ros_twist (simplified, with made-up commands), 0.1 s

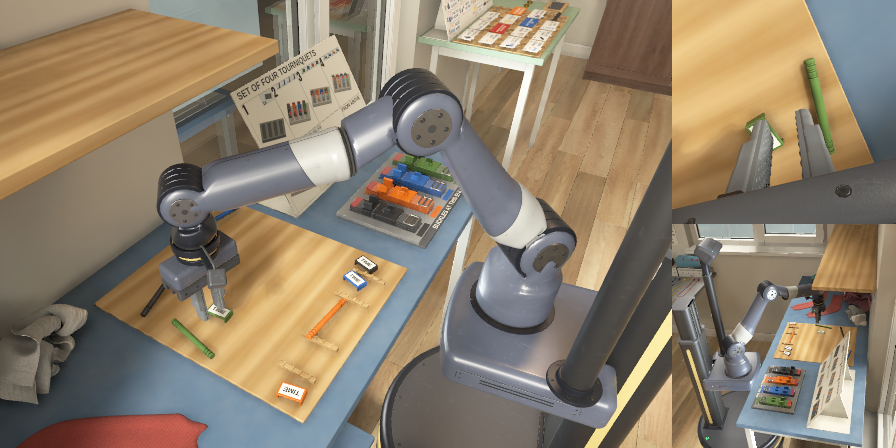R 530 328 79, 0 0 -100, 34 94 0, 22. Base. Camera 138 769 698, 28 -73 -63, -93 -37 0

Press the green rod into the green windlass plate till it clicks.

twist: {linear: {x: 0.030, y: 0.088, z: -0.061}, angular: {x: -0.02, y: -0.03, z: -0.06}}
gripper: {position: 0.022}
cmd_vel: {linear: {x: 0.000, y: 0.000}, angular: {z: 0.00}}
